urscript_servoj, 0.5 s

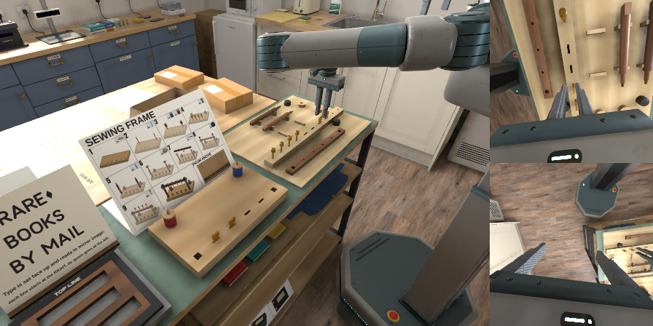R joints 112 56 -79 124 -63 106 -106, 438 -280 430, 0 0 -100, 0 100 0, 128. L joints 81 43 -99 120 76 -80 6, 497 192 90, 0 0 -100, 96 29 0, 21. Torso joints 821. Base. Camera -259 1015 679, 67 -41 -62, -53 -85 -2
servoj([1.9535, 0.9767, -1.3767, 2.1699, -1.0912, 1.8569, -1.8570]) # right
rq_move(0) # right
servoj([1.4067, 0.7583, -1.7335, 2.1020, 1.3253, -1.3975, 0.1007]) # left
rq_move(213) # left
set_torso([0.821])
set_base([0.000, 0.000, 0.0000])

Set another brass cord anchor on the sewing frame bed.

servoj([1.9534, 0.9776, -1.3762, 2.1700, -1.0908, 1.8563, -1.8577]) # right
servoj([1.4037, 0.7271, -1.7266, 2.0805, 1.3246, -1.3979, 0.1096]) # left
set_base([0.000, 0.000, -0.0003])
